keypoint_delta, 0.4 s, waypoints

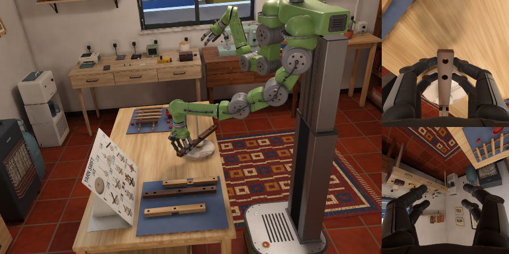R 69 565 2106, -57 69 45, -62 0 -79, 70, tips 18 -43 147, 18 43 146, -18 43 146, -18 -43 147. L -111 950 1423, 3 100 2, -80 1 61, 23, tips 18 19 146, 18 -20 146, -18 -20 146, -18 19 146. Base. Camera 1032, -4 50 87, 100 7 0

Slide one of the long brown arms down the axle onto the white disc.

R500500500497500496503500503t500501500i500500500m500500500r500500500 L500500499493499507508499496t500505500i500495500m500495500r500505500 B500500500
